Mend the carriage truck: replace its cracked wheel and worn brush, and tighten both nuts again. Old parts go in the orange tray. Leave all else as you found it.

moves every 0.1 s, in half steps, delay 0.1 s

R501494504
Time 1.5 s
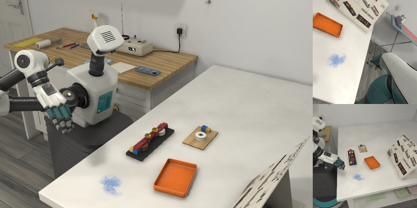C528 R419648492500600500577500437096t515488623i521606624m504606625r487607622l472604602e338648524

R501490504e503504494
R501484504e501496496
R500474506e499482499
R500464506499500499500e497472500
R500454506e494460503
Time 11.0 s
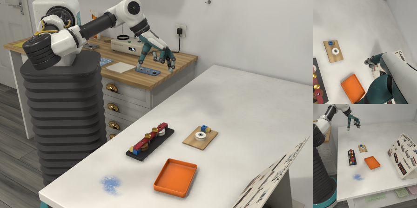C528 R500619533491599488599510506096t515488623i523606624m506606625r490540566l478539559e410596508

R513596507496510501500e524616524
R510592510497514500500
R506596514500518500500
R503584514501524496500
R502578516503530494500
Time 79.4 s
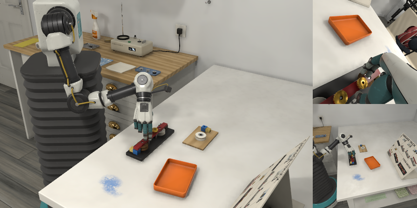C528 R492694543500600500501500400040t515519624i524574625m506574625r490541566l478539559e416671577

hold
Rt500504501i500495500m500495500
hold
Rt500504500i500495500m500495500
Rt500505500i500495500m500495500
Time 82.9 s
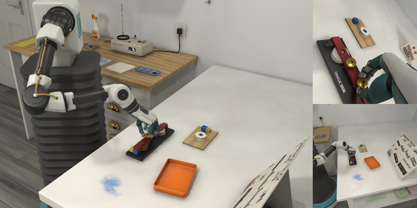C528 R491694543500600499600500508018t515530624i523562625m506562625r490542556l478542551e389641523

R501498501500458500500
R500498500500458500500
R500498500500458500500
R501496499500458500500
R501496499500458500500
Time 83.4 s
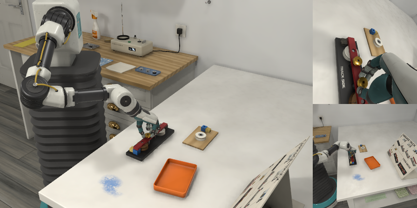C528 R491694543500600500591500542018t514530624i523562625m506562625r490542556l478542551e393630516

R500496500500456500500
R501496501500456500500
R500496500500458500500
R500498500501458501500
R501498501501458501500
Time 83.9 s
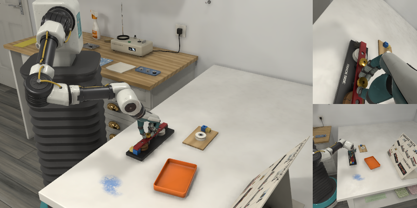C528 R491694543500600500570500571017t514530624i524562625m506563625r490542556l478542551e399630516

R501498501500456500500
R503496500500458500500
R501494499499458501500
R501494501499458501500
R501494501500458500500
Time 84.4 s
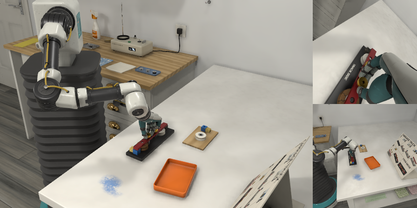C528 R492694543500600500541500591017t514530624i524562625m506563625r490542556l478542551e406638522

R501496501500458500500
R500496500499458501500
R499496501499458501500
R499494501499458501500
R500494503500458500500
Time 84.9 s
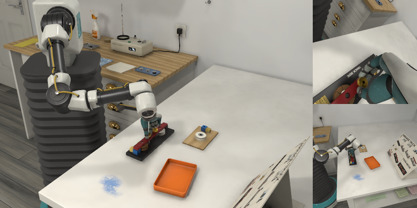C528 R492693543500600500507500600017t514530624i524562625m506563625r490542556l478542551e415644528

R500494503499460501500t502519493i499489496r500501499
R500494503499474501500
hold
R499496501
hold
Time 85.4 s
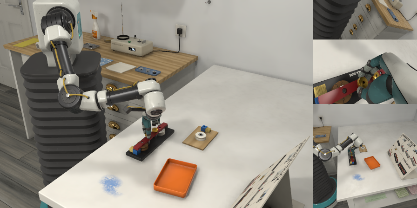C528 R492693543500600500485500599017t514530624i525561625m506563625r490543556l478542551e421647533

hold
R499492501500502500500
R499488501500504500500
R499484501500506500500t503519494
R497484503500506500500
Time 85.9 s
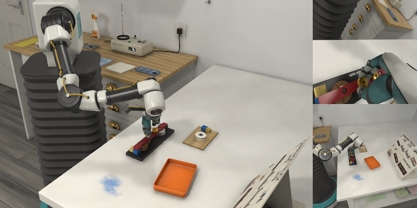C528 R492692543500600500486500599017t514530624i525561625m506563625r490543556l478542551e421646532

R499482501
R501482501500506500500
R507486499500518500500
R511492494500528500500
R513494490500534500500
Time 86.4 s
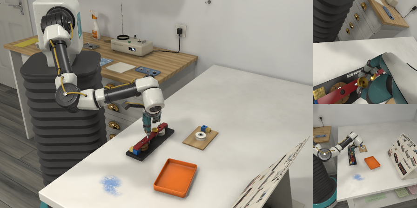C528 R492689542499600500496500600017t515530624i525561625m506562625r490543556l478542551e419644529

R513496490500536500500
R515496490499538499500
R515496490499538499500
R517494489500536497500
R517496489501536499500
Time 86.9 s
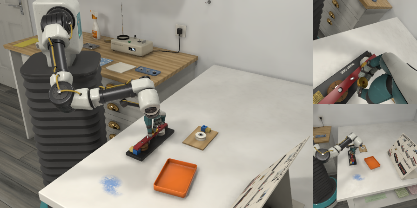C528 R496689539499600500526500597017t515530624i525561625m506562625r490543556l478542551e414640525

R517496489500536500500
R515498490500536500500
R518504490500536500500t504519494
R518510487499536499500
R518516487499536499500
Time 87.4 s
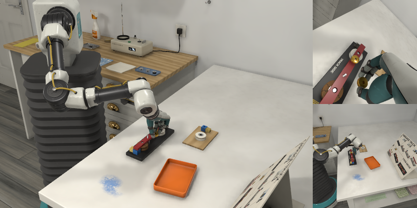C528 R501689536499600501553500585017t516530624i525562625m506562625r490543556l478542551e411639523

R518516487499536499500
R518518487500536500500
R518518487500536500500
R518518487500536500500
R518516487499536499500t501520494i497489496
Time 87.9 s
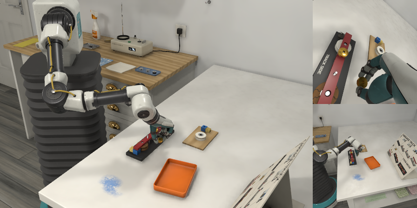C528 R505694532500600501576500565017t517530624i525562625m506562625r490543556l478542551e409642525

R518516487499538499500
R515516487499536499500
R510518493500530500500
R503518497500522500500
R500518503500518500500
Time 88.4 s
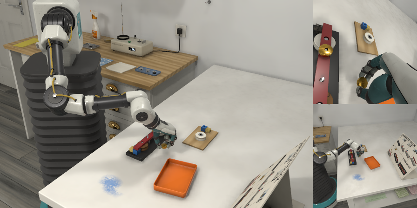C528 R509699529500600501591500541017t516530624i524562625m506562625r490543556l478542551e408647529

R499516501497516500500
R499516501499516499500t500520493m500492497
R500516500499516499500
R499512501500512500500
hold
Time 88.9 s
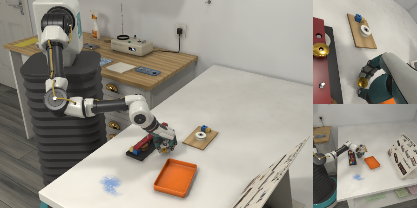C528 R509704529500600500596500528017t515530624i524562625m506562625r490543556l478542551e407651533

hold
hold
R500500500
R501502501
R500506503
R499504504
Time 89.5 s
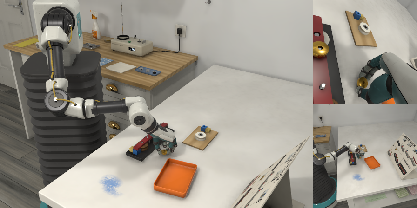C528 R509705529500600500596500527017t515530624i524562625m506562625r490543556l478542551e407652533

R497504503
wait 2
R500496503
hold
Rt501510497i499495498m500495498
Rt500499500i500499500m500499500
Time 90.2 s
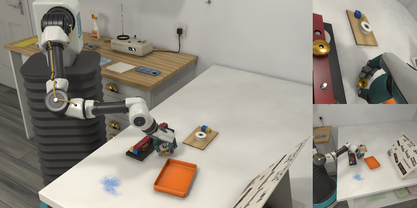C528 R509706529500600500596500527017t515530624i524562625m506562625r490543556l478542551e407652534

Rt500498500i500502500m500502500
Rt500497500i500504500m500505500
Rt500492500i500511500m500511500r500499502l500499501
Rt500492500i500510500m500510500r500498506l501497503
Rt500495500i500506500m500506500r500499504l501498505
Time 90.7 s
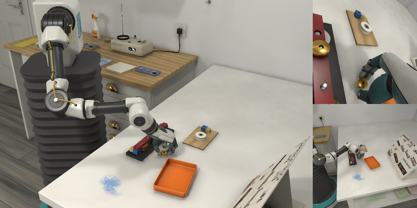C528 R509706529500600500596500527033t515522624i524570625m507571625r490542557l478541551e407652534

Rt500499500m500501500
Rr500499505l500500502
Rr500499505l500500502
hold
Rr500500502l500500502
